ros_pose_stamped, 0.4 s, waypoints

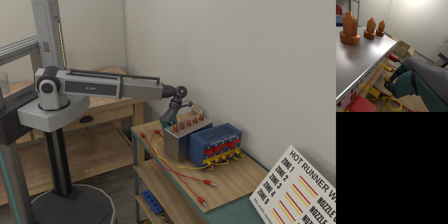R 624 210 921, 20 -18 -96, -40 -91 8, 0, tips 23 42 122, 16 60 122, 7 32 70, -8 29 64, -17 31 57. Base. Camera 1206 -1182 1884, -35 80 -48, 92 40 1
pose: {position: {x: 0.6244, y: 0.2102, z: 0.9210}, orientation: {x: 0.970, y: -0.200, z: 0.119, w: 0.067}}
gripper: {position: 0.0000}
thumb: {thumb_x: 0.0226, thumb_y: 0.0417, thumb_z: 0.1219}
index: {index_x: 0.0160, index_y: 0.0604, index_z: 0.1219}
middle: {middle_x: 0.0067, middle_y: 0.0322, middle_z: 0.0699}
ring: {ring_x: -0.0079, ring_y: 0.0290, ring_z: 0.0635}
little: {little_x: -0.0172, little_y: 0.0307, little_z: 0.0565}
base: {forward: 0.0000, left: 0.0000, turn_left: 0.000}

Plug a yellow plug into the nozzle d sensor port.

pose: {position: {x: 0.6266, y: 0.2038, z: 0.9135}, orientation: {x: 0.971, y: -0.199, z: 0.114, w: 0.070}}
thumb: {thumb_x: 0.0213, thumb_y: 0.0830, thumb_z: 0.0922}
index: {index_x: 0.0249, index_y: 0.0175, index_z: 0.0969}
middle: {middle_x: 0.0066, middle_y: 0.0322, middle_z: 0.0700}
ring: {ring_x: -0.0077, ring_y: 0.0294, ring_z: 0.0624}
little: {little_x: -0.0163, little_y: 0.0307, little_z: 0.0574}
base: {forward: 0.0000, left: -0.0001, turn_left: 0.000}
